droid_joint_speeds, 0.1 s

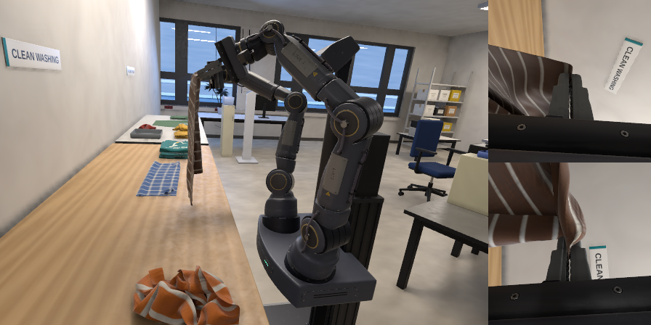R joints 29 -12 2 70 57 75 29, 416 -321 1335, 80 58 -13, 15 1 99, 2. L joints -72 8 -14 63 -39 69 -54, 413 -3 1340, 82 -35 -46, 49 0 87, 2. Torso joints 377. Base. Camera 455 839 1318, -21 -94 -28, -98 19 7

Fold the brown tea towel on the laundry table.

[-0.17, 0.35, -0.08, 0.02, 0.55, -0.17, -0.81, 1.00, 0.30, 0.20, -0.07, -0.18, 0.20, -0.28, -0.25, 1.00, 0.000, 0.000, 0.000, 0.00]
